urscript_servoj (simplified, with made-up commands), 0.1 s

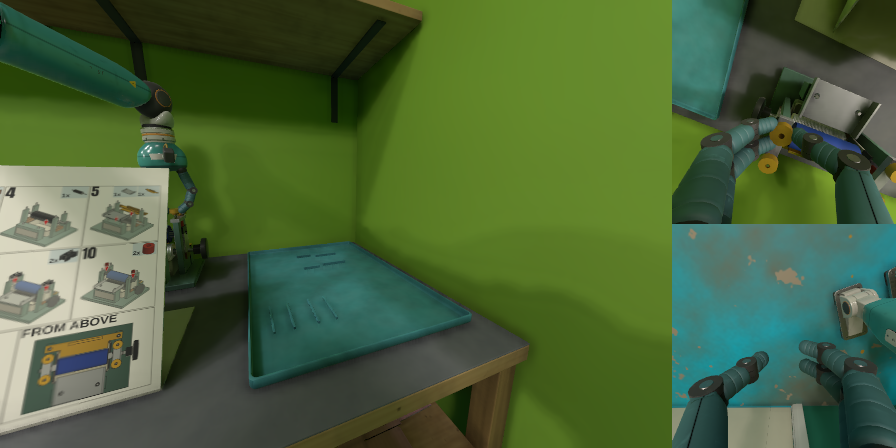R joints -1 34 -76 53 -31 -18 37, -83 -337 347, 0 0 -100, 34 94 0, 33, tips 0 -26 146, 12 24 147, -12 24 147. L joints 106 126 -106 77 -70 80 147, 262 719 981, 5 0 -100, -100 4 -5, 14, tips 0 15 144, 12 -15 145, -12 -15 145. Torso joints 449. Base. Head 46 11. Camera 170 67 1047, 68 70 -19, 72 -70 0
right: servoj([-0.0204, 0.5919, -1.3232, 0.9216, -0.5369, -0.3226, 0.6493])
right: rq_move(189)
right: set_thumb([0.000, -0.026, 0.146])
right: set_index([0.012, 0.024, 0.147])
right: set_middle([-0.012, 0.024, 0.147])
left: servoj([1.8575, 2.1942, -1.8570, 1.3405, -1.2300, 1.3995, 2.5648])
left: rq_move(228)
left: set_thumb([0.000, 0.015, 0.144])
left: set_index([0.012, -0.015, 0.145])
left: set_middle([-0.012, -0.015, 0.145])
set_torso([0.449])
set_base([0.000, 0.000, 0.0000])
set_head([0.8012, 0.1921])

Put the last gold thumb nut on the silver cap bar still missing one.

right: servoj([-0.0206, 0.5913, -1.3232, 0.9207, -0.5372, -0.3221, 0.6496])
right: rq_move(188)
left: servoj([1.8552, 2.1939, -1.8631, 1.3415, -1.2266, 1.3915, 2.5630])
left: rq_move(255)
left: set_thumb([0.000, -0.009, 0.131])
left: set_index([0.012, 0.006, 0.136])
left: set_middle([-0.012, 0.006, 0.136])
set_base([0.000, 0.000, -0.0002])
set_head([0.8012, 0.1907])
